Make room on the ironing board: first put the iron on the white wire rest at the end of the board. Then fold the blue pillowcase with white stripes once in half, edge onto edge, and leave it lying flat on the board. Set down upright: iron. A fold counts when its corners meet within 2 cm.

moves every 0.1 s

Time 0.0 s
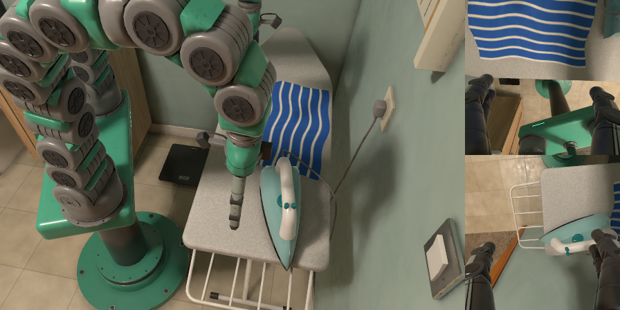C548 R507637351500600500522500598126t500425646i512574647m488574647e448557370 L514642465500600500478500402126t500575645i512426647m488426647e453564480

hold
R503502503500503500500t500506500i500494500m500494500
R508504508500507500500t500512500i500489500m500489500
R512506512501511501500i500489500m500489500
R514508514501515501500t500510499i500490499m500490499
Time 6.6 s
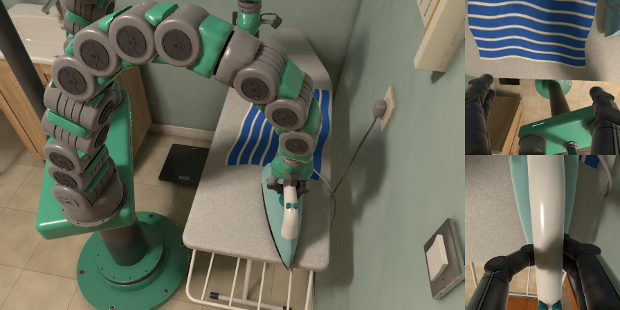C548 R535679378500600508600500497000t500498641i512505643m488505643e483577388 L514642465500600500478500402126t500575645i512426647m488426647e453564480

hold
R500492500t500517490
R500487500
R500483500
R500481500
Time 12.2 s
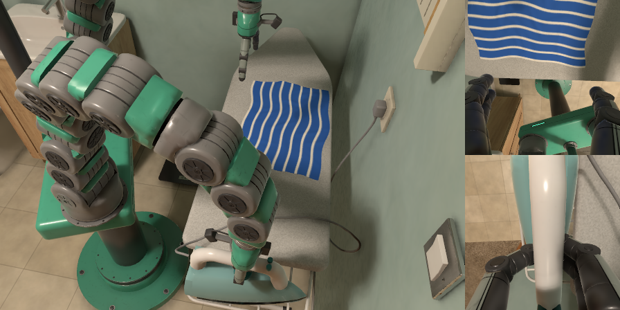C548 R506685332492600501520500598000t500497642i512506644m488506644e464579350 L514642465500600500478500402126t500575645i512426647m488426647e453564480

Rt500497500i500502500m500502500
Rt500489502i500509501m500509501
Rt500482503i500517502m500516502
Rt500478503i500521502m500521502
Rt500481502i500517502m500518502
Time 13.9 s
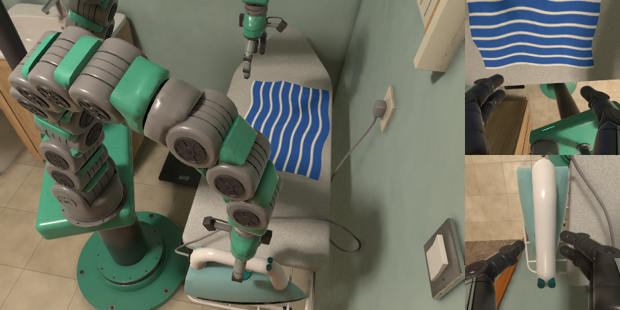C548 R506673333492600502520500598047t500467645i512531646m488532647e460573352 L519647470500600500467500406103t500561646i512441647m488441647e458567484

R503462506500505500500 L514515517500513500500t500494500i500511500m500511500
R503463513500509500500 L514515517500514500500t500494500i500511500m500511500
R508471526499513500500 L514514517500515499500t500493500i500511500m500511500
R512482538499516500500e507488533 L514513516500515499500t500492500i500511500m500511500
R513495543500518500500 L513513515500515499500t500492500i500512500m500512500
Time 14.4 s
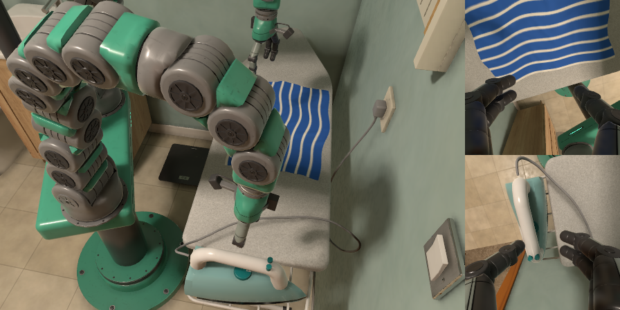C548 R510657344494600501538501593048t500467645i512531646m488532647e459565364 L527654479500600500443499418077t500551646i512457647m488457647e466572490

R513503541500519500500 L512513514500515500500t500491500i500511500m500511500
R512506539500518500500 L512513514501515500500t500491500i500505500m500505500
R511506538500518499500 L512512514500514499500t500491500i500504500m500504500
R511506537500518499500 L512512514500514499500t500491500
R510506535500518499500 L511511513500515500500t500498499i500505499m500505499
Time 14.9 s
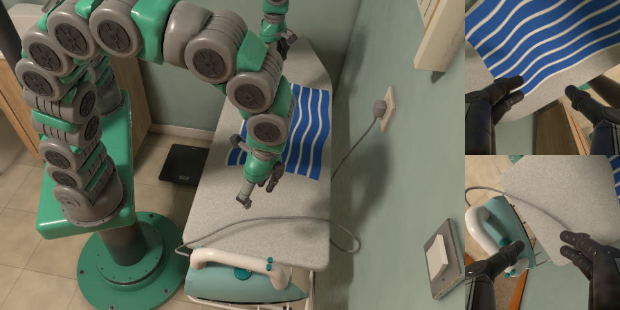C548 R516659365495600502567502574048t500467645i512532646m488532647e464565380 L534661487500600500422500437055t500539646i512467647m488467647e473577494

R510506534500518499500 L511511512500515500500t500488498i500511498m500511498
R510506534499518499500 L511511513500515499500t500496500i500500499m500500499
R510506534500518500500 L511512514500515499500t500491498i500504499m500504499
R509506533500518500500 L511512513500515500500t500502501i500494501m500494501
R509508533500518499500 L512513513500515500500i500496501m500496501
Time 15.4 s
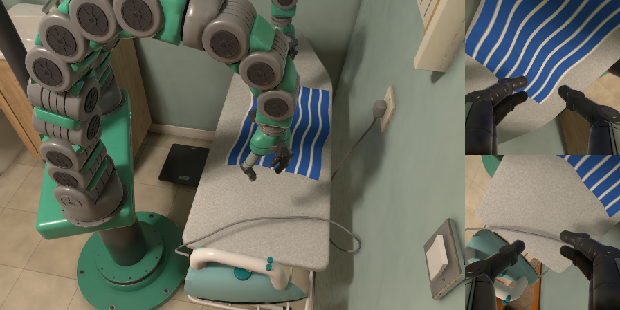C548 R522663384496600502589502546048t500467645i512532646m488532647e468567395 L540667494500600499408499462041t500530645i512472646m488472646e479582499

R509509533500518499500 L512514513500514500500
R510511534499518499500 L511513514500514499500
R510513533499518499500 L511513514500515499500
R510516533500518499500 L512514514500515499500
R510518534500518499500 L513515515501515499500
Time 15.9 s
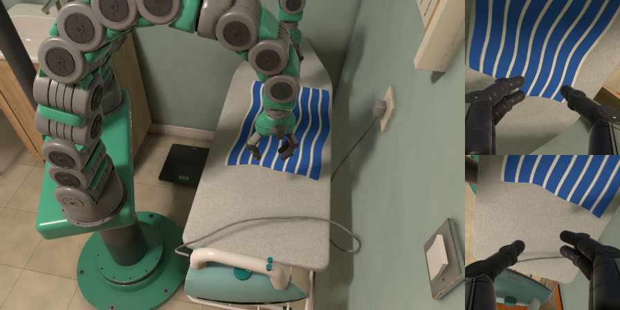C548 R528670402498600501599502513048t500467645i512532646m488532647e473572410 L546675502500600499401500489048t500533646i512468647m488468647e486589503

R510521534500517499500e509517530 L514515516501515500500
R510523533500516499500 L514516516500514500500
R509523529500515499500 L513517515500513499500
R507522527500513499500 L512517514500512499500
R506521522500510499500 L511515513500510499500
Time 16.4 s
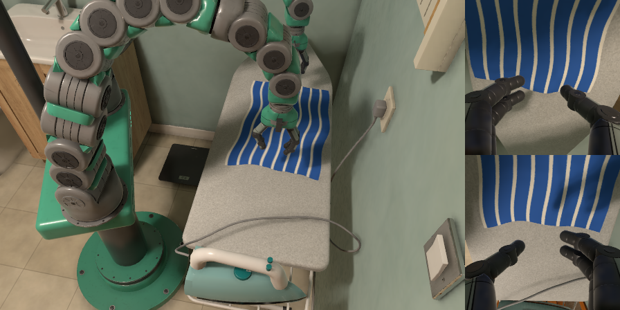C548 R533682419499600500599501484048t500467645i512532646m488532647e478582425 L554684510500600500401500515048t500533646i512468647m488468647e493597507

R505519519500507499500 L510514511500508499500
R505516515500505499500 L509511509500506500500
R504512512500504500500 L507509508500504500500
R502506507 L503506505
hold
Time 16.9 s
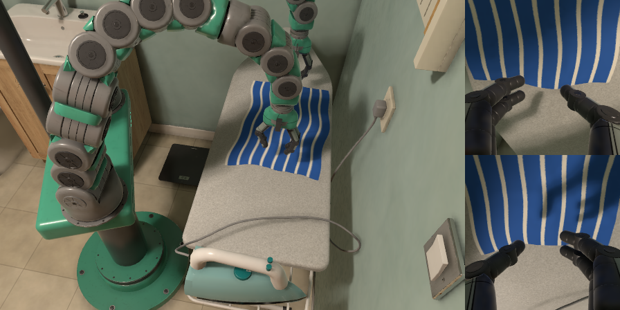C548 R535689427499600499597500475048t500467645i512532646m488532647e481587431 L558689514500600499403500525048t500533646i512468647m488468647e498603510

R500500500501500499500
hold
R500501500500500500500 L500502500
R500507500 L501507500
R499514499 L501514500
